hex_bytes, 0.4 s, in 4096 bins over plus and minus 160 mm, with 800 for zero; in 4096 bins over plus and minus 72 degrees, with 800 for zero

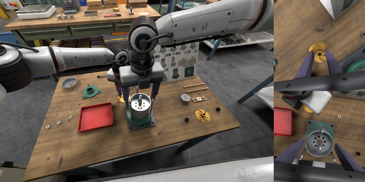R 13 359 247, 0 100 0, 98 0 21, 100. L -75 482 368, -1 100 0, 95 1 -30, 36. Base. Head -7 50. Camera 503, 0 77 64, 100 0 0

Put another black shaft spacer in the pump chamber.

7EE85652F8058018004C9800800800800800800B74800800800800800
